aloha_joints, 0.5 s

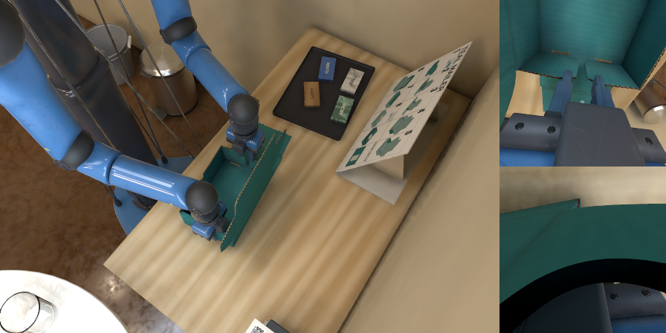R joints -6 -9 96 0 -86 7, 376 -184 844, 2 -1 -100, -2 -100 1, 19. L joints -30 -4 99 0 -96 -61, 361 53 885, -2 1 -100, -100 1 2, 30. Torso joints 819. Base. Camera 667 -453 1912, -24 41 -88, 90 44 -4
[-0.523, -0.075, 1.729, 0.004, -1.673, -1.061, 0.32, -0.110, -0.159, 1.682, -0.007, -1.507, 0.127, 0.20, 0.819, 0.000, 0.000, 0.000]

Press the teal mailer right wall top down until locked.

[-0.521, -0.075, 1.720, 0.006, -1.668, -1.063, 0.32, -0.112, -0.158, 1.683, -0.010, -1.510, 0.130, 0.12, 0.819, 0.000, 0.000, 0.000]
